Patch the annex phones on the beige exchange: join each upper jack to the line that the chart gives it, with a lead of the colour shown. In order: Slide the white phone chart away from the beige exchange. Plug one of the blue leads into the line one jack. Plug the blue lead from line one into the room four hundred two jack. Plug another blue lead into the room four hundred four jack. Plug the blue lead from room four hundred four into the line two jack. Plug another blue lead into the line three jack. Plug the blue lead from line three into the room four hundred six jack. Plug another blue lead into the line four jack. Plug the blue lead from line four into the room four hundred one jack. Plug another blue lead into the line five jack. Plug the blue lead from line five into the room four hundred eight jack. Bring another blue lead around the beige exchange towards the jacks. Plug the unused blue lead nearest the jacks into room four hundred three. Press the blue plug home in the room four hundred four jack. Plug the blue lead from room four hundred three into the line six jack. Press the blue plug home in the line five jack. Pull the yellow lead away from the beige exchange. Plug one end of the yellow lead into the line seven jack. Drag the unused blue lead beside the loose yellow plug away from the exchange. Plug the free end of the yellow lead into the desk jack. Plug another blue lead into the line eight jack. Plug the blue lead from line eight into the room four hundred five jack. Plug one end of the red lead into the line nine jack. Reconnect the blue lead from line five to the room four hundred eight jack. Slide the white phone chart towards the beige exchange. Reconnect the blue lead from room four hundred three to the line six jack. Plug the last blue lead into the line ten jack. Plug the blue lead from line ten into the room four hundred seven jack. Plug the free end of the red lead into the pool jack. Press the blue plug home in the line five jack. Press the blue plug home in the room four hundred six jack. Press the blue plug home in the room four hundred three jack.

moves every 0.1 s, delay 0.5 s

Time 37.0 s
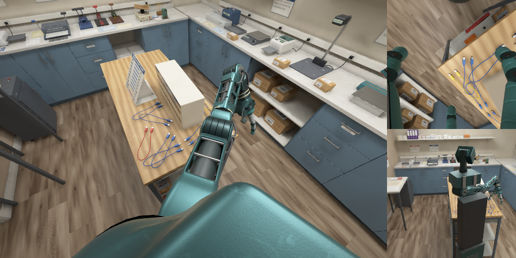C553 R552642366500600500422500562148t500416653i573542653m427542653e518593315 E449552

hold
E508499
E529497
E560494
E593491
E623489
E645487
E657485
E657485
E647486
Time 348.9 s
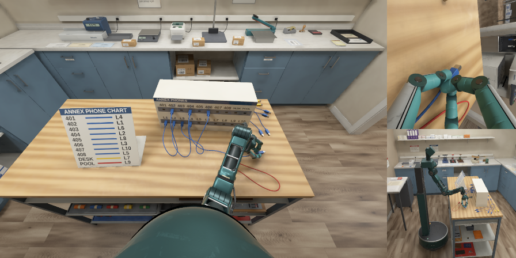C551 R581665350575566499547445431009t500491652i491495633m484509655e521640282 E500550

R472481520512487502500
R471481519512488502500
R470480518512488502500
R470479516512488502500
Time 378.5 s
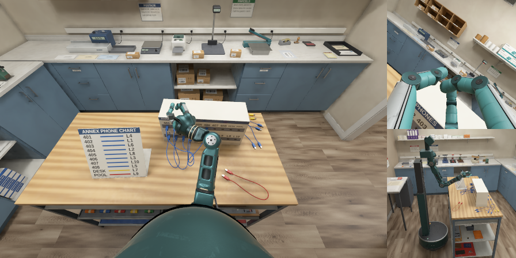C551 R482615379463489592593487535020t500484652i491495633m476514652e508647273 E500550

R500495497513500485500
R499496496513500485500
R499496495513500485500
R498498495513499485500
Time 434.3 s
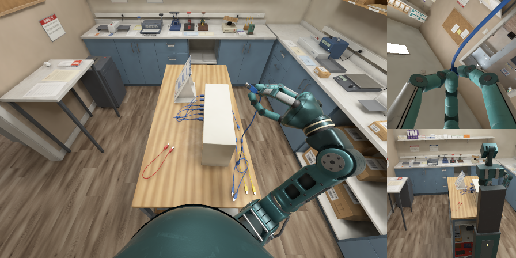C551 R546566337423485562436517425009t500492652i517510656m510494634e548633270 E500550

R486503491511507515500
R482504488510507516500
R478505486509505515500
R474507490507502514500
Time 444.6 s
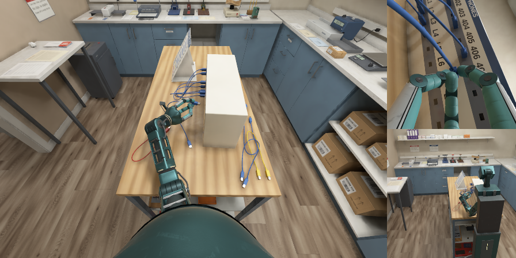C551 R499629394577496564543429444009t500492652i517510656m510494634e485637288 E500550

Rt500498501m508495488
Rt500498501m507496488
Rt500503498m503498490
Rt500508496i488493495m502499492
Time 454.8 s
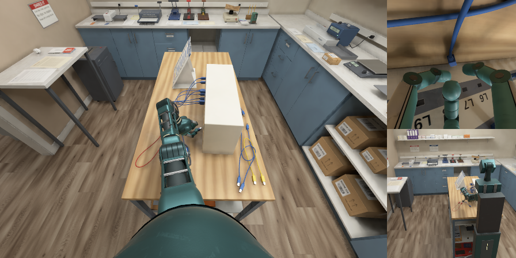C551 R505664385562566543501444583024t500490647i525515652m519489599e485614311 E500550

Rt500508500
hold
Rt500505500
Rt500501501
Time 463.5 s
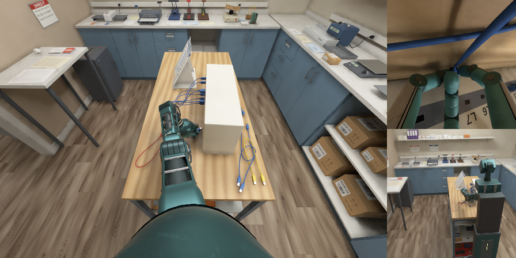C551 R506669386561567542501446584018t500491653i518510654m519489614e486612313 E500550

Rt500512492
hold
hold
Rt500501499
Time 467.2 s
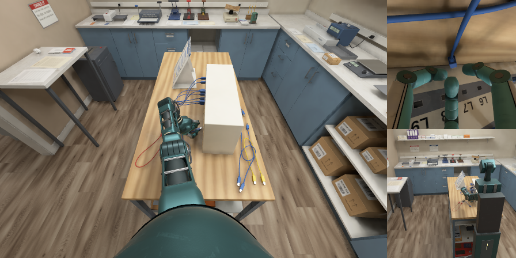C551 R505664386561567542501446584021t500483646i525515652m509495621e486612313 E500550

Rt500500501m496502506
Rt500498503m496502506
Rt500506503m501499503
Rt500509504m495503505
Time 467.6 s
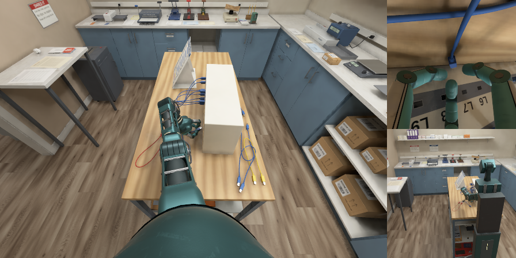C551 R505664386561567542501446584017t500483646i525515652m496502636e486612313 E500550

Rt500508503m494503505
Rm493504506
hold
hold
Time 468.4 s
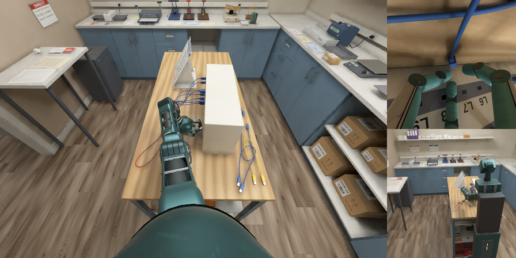C551 R505664386561567542501446584020t500491652i525515652m485509651e486612313 E500550

R501501499501501500500
R502503498501501499500
R502506498501501499500
R500507499501501499500
R500508500
R499508500
R500507500
R500505500
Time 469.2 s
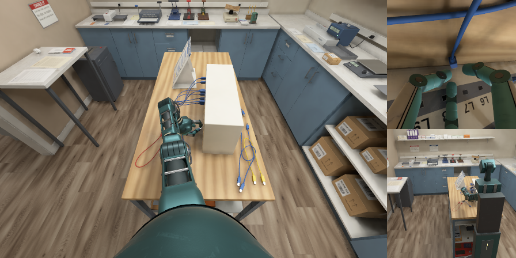C551 R506665386561567542501446584022t500492652i525515652m483510653e486613312 E500550

R500503501
R499501502
hold
Ri501501501
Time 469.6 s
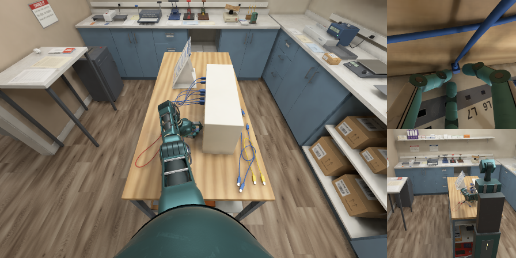C551 R506668385563566542502445583022t500492652i525515652m483510653e485613312 E500550

hold
hold
hold
Ri491495502
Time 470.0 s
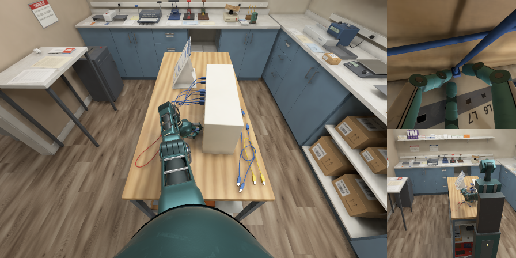C551 R506669386563566542502445583021t500492652i525514652m483510653e485611313 E500550

hold
hold
hold
hold
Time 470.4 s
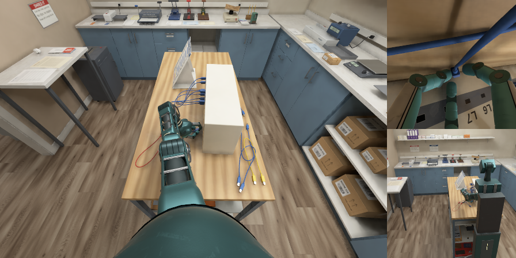C551 R505669386562566542502445583022t500492652i525515653m483510653e485611313 E500550

Rt500501500i498499499
Rt500502500
Rt500502499
Rt500502498
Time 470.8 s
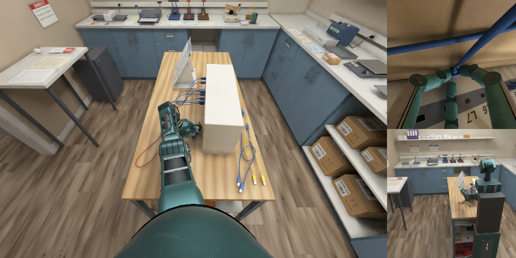C551 R505669386562566542502445583017t500491653i519511655m483510653e485611313 E500550

Rt500502498
hold
Rt500501499
Rt500501500
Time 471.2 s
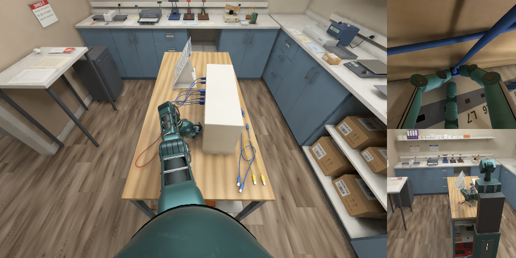C551 R505669386562566542502445583017t500492653i519511655m483510653e485611313 E500550

Rt500500501
hold
Rt500500501
hold
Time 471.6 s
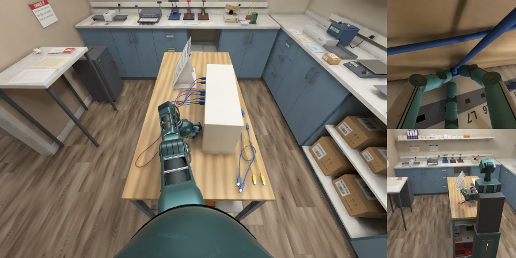C551 R505669386562566542502445583016t500492652i519511655m483510653e485611313 E500550

Rt500501500
R500499500t500501499
R501498500t500501498
hold
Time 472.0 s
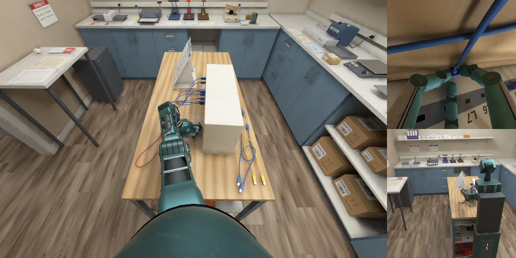C551 R505669386562566542502445583017t500491653i519511655m483510653e485611313 E500550

hold
hold
Ri490494498
Rt500500501i483490493
Ri484491492
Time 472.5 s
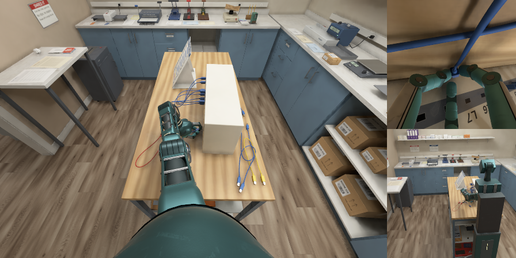C551 R506669386562566542502445584017t500491652i519511655m483510653e485612313 E500550

Rt500503500
Rt500507499
Rt500510497
Rt500513494
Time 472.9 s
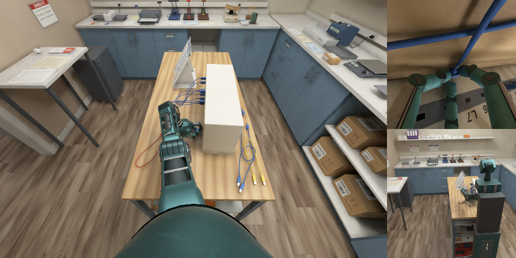C551 R506669386562566542502445583016t500491652i517510655m483510653e485612313 E500550

hold
hold
hold
hold
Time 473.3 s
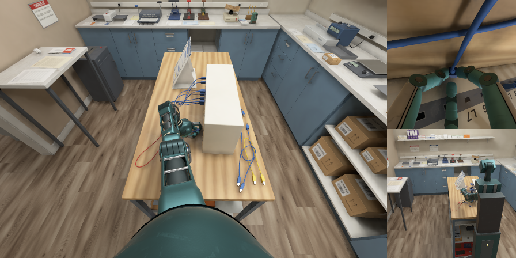C551 R506669386562566542502445583015t500488655i514508654m483510653e485611313 E500550

R496490500
R492482501501501500500
R486479505506503499500
R483481509513504499500
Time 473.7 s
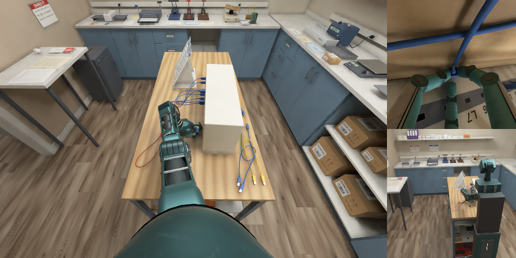C551 R506669386562566542502445583015t500491654i516509654m483510653e485612313 E500550

R482482510517505499500
R484484508517505499500
R486486507517505499500
R489489507517505500500
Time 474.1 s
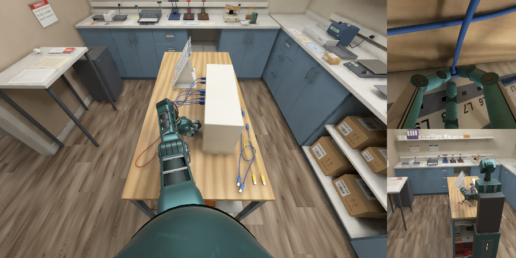C551 R503664386563565542503444583015t500491654i516509654m483510653e484612313 E500550

R492492507517505500500
R495494506518504500500
R497495505518503500500
R499497504518503501500
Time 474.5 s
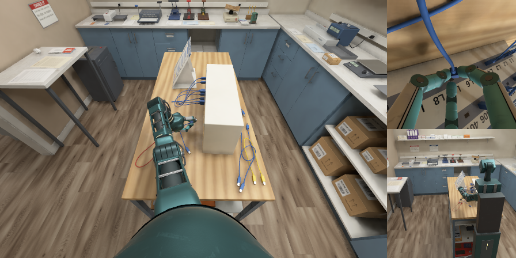C551 R497657390567554551507427568015t500491654i516509654m483510653e480613310 E500550

R501497504518503501500
R503498504517503501500
R504499504517503502500
R505499504518502502500
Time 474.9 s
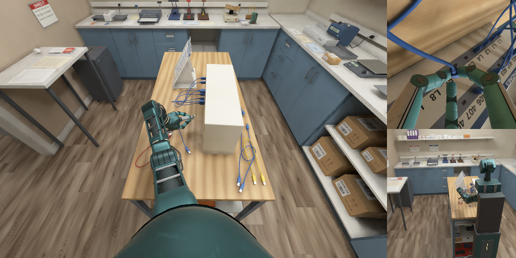C551 R494653393570540559512412547015t500492653i516509654m483510653e478617306 E500550

R505498503518502503500
R506498502517501504500
R506498501517501505500
R506498501517501505500
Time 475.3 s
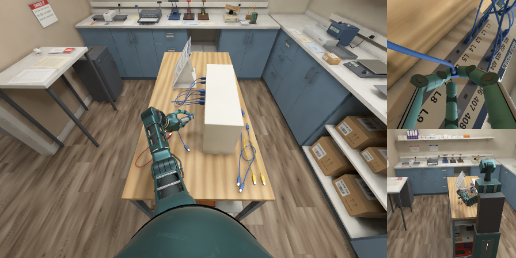C551 R494651395573526563515404523015t500492653i516509654m483510653e479624302 E500550

R505496501517501506500
R504496501516501507500
R504495501515501508500
R504494501515501509500
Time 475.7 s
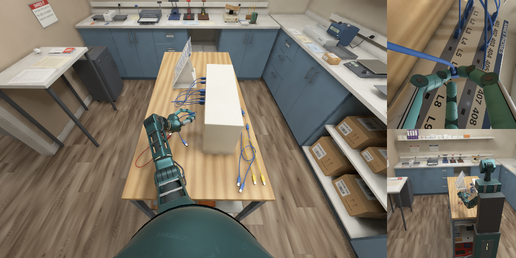C551 R496650396573514567521402498015t500492653i516509654m483510653e481629297 E500550

R504493501515501510500
R504493500514501510500
R503494500511500508500
R502497500507500505500
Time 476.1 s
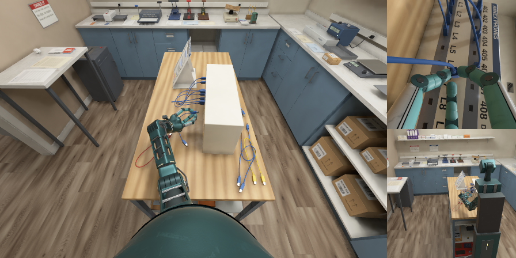C551 R498649397574506567530408475015t500492653i516509654m483510653e484634292 E500550

R501498501
hold
R500500500500500500500
hold
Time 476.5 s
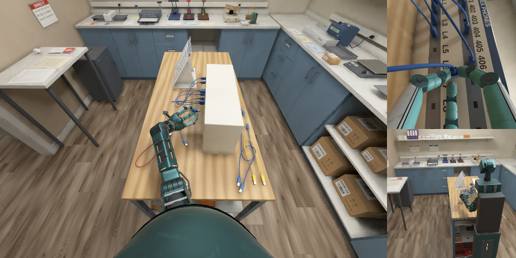C551 R500646397574503567542420457015t500492653i516509654m483510653e486636289 E500550

hold
R500505500
R500513500e500509500
R500521500e500518500
R500525500e500523500
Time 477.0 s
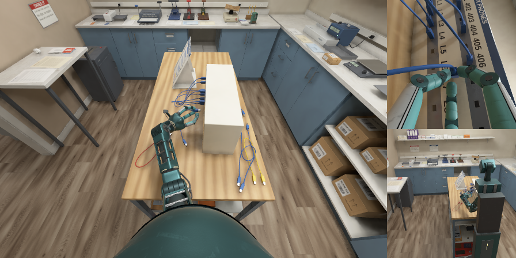C551 R500645397574502567544423454015t500492653i516509654m483510653e487637288 E500550

R500522500e500522500
R500515500e500520500
R500506500
hold
R500499500
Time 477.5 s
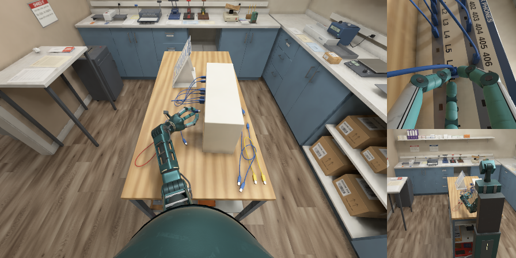C551 R500647397574502567544423454015t500492653i516509654m483510653e487637288 E500550

hold
hold
R500502504501500501500
R501503508
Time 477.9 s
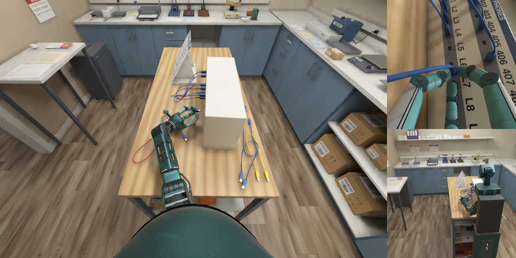C551 R500646397574502567544423454015t500492653i516509654m483510653e487637288 E500550

R503503514502501501500
R504503518503501501500
R505504520503501501500
R505504519502500501500
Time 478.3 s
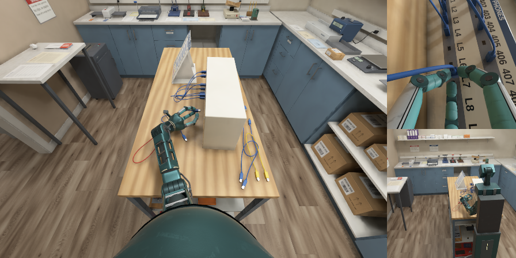C551 R500646397574502567544423454015t500492653i516509654m483510653e487637288 E500550

R505503519
R505502520
R505501520
R506501518
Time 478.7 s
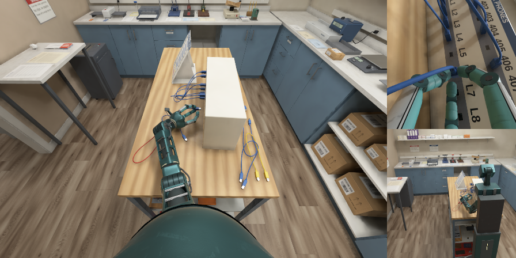C551 R501647403575501566545426450015t500492653i516509654m483510653e486634293 E500550

R505501513
R503500508
hold
hold
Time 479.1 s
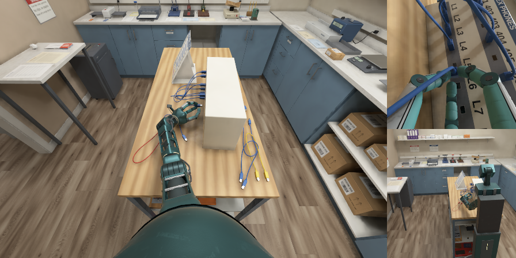C551 R503649412575500566545426449015t500492653i516509654m483510653e486627301 E500550

R500501500
hold
hold
R501499501500500501500
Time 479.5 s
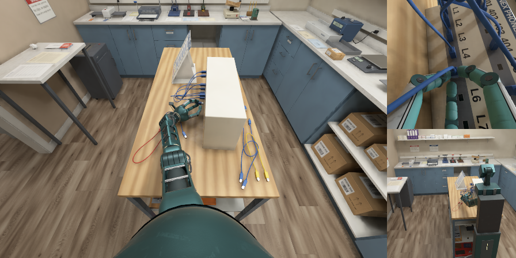C551 R505649416575501566545426450015t500492653i516509654m483510653e486620307 E500550

R502498501500500502500
R503498501
R503500500
R503500500
